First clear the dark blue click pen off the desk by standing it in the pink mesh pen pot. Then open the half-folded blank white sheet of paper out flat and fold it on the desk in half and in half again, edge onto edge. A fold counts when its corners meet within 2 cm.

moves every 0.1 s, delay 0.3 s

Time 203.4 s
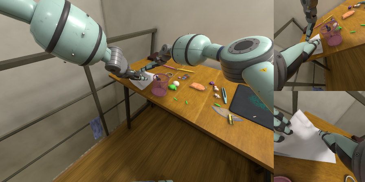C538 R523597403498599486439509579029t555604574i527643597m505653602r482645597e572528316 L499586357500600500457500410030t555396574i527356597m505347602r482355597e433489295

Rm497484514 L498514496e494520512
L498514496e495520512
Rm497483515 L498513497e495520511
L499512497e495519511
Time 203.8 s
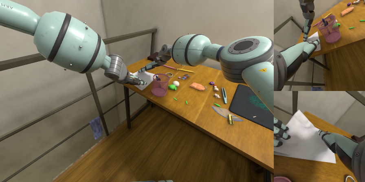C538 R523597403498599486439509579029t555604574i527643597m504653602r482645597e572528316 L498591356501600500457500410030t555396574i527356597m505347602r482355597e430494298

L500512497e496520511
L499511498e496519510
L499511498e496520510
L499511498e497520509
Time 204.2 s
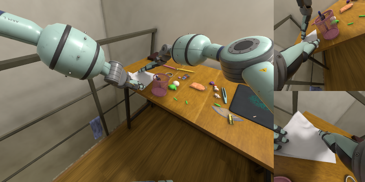C538 R523597403498599486439510579029t555604574i527643597m504654602r482645597e572528316 L498596355500600500457500410030t555396574i527356597m505347602r482355597e426500301

Rm498483516 L500510498e497520509
L500510498e498519508
L500509499e498518508
Rm498482516 L499509499e499517507
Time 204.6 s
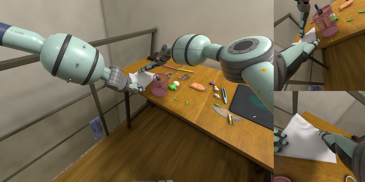C538 R523597403498599486439510579029t555604574i527643597m504654602r482645597e572528316 L498600355501600501457501410030t555396574i527356597m504345600r482355597e423506303

Le502512506
Rm499482516
Rm499482516 Li500501500m500504505r500501501
Rm499481516 Li500501500m500504506
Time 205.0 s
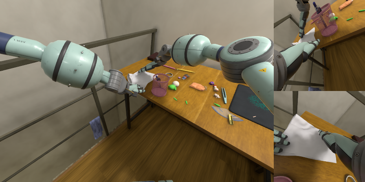C538 R523597403498599486439510579029t555604574i527643597m503654601r482645597e572529316 L498601355502600503457503410032t555396574i527356596m505343598r482354597e420510304

Li500500499m500505506
Rm500481517 Li500501499m500506507r500501501
Rm500481517 Li500501499m500504505r500501501
R503508493 Li500501498m500507508r500500501
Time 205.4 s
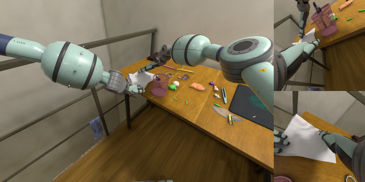C538 R523597403498599486439510579029t555604574i527643597m503654601r482645597e572529316 L498601355502600503457504410031t555396574i527357598m505344599r482355597e420511304

R503506493
R502500493 Li500498494m500508508
R502495492m500481517 Li500498497m499507508r500501500
R501488491496498497500m500484514 Li500500502m499508509
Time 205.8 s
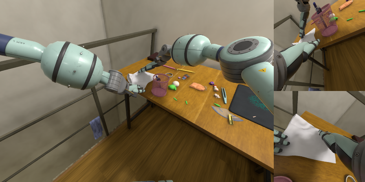C538 R523597403498599486439510579029t555604574i527643597m504653602r482645597e572528316 L498601355502600503457504410030t555396574i527358597m505344599r482355597e420511304

R499483491497497497500 L499506497r499500499
R496478489498495497500m502493505 Li500502504m500509510r499501500
R494475488499493497500m501506495 Li500500501
R493477485500490497500m501514488 Lm500509510r500501499
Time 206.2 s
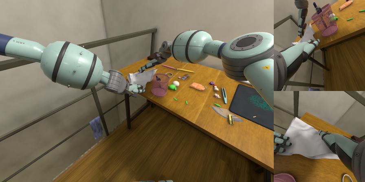C539 R524592401500599483438514577021t555604574i527643597m503637617r482645597e572525315 L498601355502600504457504410030t555396574i527357596m504345600r483356599e420510304

R492483482500488498500m500514487 Li500499499m500509510r500501498
R494490483500489498500m500510491
R496495487499492499500m500505495 Lm500509509r499498494
R498497493500496499500 Lm500510510r500498496
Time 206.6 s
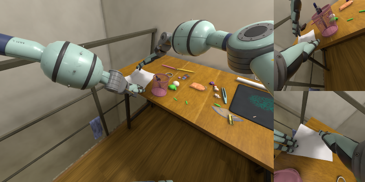C538 R521583396506598483429516568027t555604574i527643597m504648607r482645597e572519314 L498601355502600504457504410030t555396574i527357597m504345601r482356599e420510304

R499499496m500501499 Lr500500501
Lm500511511r500501503
Lr500500502
Lm500511511r500501502
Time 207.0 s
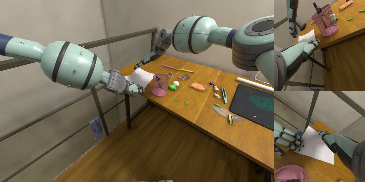C539 R519582393509598484424517563029t555604574i527643597m504653602r482645597e573518313 L498601355502600504457504410030t555396574i527356597m504345600r482355595e420510304

Lr500499500
Lm500512512
hold
hold
Lm500512513
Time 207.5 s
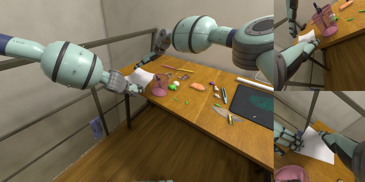C539 R519582393509598484424517563029t555604574i527643597m504654602r482645597e573518313 L498601355502600504457504410030t555396574i527356597m504345600r482355597e420510304

Lm500513513
R497499495499499499500
R494497492499497499500
R488494487498495498500
R484493483498494496500
R481494481498494496500 Lm500513513
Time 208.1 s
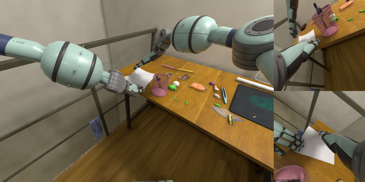C539 R519582392510598483424518562029t555604574i527643597m504654602r482645597e572517313 L498601355502600504457504410030t555396574i527356597m504346601r482355597e420510304

R481496481498494496500
R484502483499495497500
R488506486500496498500 Lm500514513
R494510491
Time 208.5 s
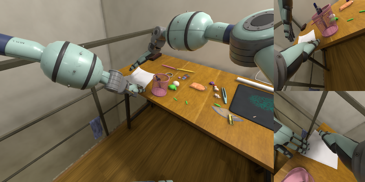C539 R512579386516597481420523555029t555604574i527643597m504654602r482645597e568514313 L498601356502600504457504410030t555396574i527356597m504346601r482355597e420510304

R497512495500499500500
R499514497
R499513498 Lm500514513
R499512498
